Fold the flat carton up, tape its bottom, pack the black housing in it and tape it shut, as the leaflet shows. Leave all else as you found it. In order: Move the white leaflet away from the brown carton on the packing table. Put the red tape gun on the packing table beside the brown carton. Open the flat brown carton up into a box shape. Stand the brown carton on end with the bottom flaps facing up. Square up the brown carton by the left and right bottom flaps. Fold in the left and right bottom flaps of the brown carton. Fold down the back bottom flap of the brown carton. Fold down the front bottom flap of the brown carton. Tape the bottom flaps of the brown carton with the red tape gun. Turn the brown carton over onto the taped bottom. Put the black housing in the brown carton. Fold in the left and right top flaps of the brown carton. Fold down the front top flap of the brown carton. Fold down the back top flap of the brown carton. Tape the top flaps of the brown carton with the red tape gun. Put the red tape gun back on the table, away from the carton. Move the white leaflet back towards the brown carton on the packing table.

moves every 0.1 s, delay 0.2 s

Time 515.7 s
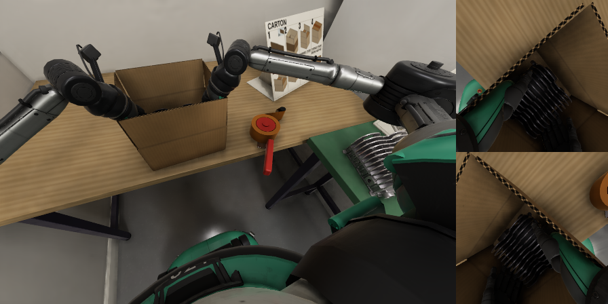C557 R478582335415546474535586538025t556604575i526639601m507649607r482640603l460623585e591539312 L466583331576549544555416498026t555396574i527357598m503352608r479362604l460377585e400560240

R499495501500500504500m474485508r507503497 L500500502505500495500i498501500m485515510r522498495
R499484502m474486507r507504495 L500490503i500500499m484513508r522497495
R498472503i518503494m473487507r507505495 L500477504i500499498m484512507r523496494
R498458503i518504493m474487507r508504496 L501461502i501499497m484511506r523495493
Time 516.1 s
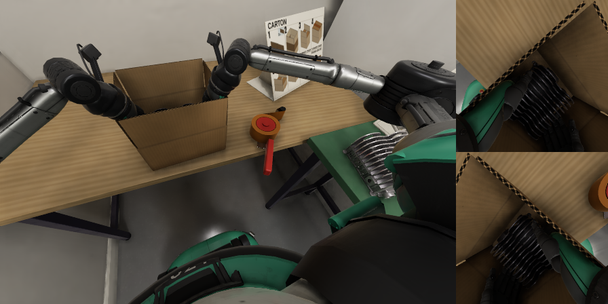C557 R479580335415546474535586538025t556604575i527639601m507649607r482639603l460623585e591539311 L465582330576549544555416498024t555396574i523361602m504354610r481364605l460377585e399560240

R498448502i516503493m475484509r508504495 L502449500i502498496m484510507r523494492
R498446500i493502499m485484509r504503497e494481505 L504443499i502498496m487510507r518496493e499478513
R500447501i486501502m502505496r502502498 L500446500i502497497m497497498r498497496
R501446501i487500503m511513491r501499501 L499445500i502499499m503491492r492499499
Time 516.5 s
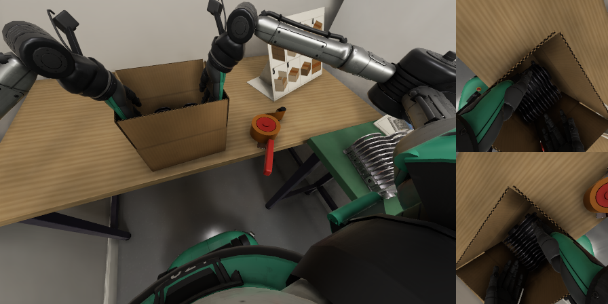C557 R478559337414544474533586538021t556604575i538644594m486635615r481647595l460623585e590533313 L466561332577544546552415495022t555396574i525358598m498361615r493354596l460377585e399554244

R502445501i492499502m512512492r501498502 L499444499i501499500m504492493r491501501
R504445500500499500500m507507495r500499501 L498445497m503494495
R507447499m508506494 L495447496m504494493
R514455502e501482498 L487455493m503496495
